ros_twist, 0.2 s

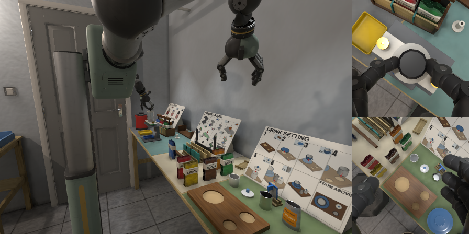R 415 -422 1322, 45 45 -77, 71 -71 0, 79, tips 0 -49 145, 23 47 146, 0 47 147, -23 48 147. L 401 591 1091, 45 29 -85, 52 -86 -2, 29, tips 0 26 145, 23 -76 146, 0 -20 146, -23 -77 145. Base. Camera -33 -860 1296, 42 89 -19, 90 -43 -1

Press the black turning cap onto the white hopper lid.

right_twist: {linear: {x: 0.000, y: 0.000, z: 0.000}, angular: {x: 0.00, y: 0.00, z: 0.00}}
right_gripper: {position: 0.079}
right_thumb: {thumb_x: 0.000, thumb_y: 0.000, thumb_z: 0.000}
right_index: {index_x: 0.000, index_y: 0.000, index_z: 0.000}
right_middle: {middle_x: 0.000, middle_y: 0.000, middle_z: 0.000}
right_ring: {ring_x: 0.000, ring_y: 0.000, ring_z: 0.000}
left_twist: {linear: {x: 0.000, y: -0.002, z: 0.031}, angular: {x: 0.00, y: 0.00, z: 0.00}}
left_gripper: {position: 0.014}
left_thumb: {thumb_x: 0.000, thumb_y: 0.000, thumb_z: 0.000}
left_index: {index_x: 0.000, index_y: 0.000, index_z: 0.000}
left_middle: {middle_x: 0.000, middle_y: 0.000, middle_z: 0.000}
left_ring: {ring_x: 0.000, ring_y: 0.000, ring_z: 0.000}
cmd_vel: {linear: {x: 0.000, y: 0.000}, angular: {z: 0.00}}
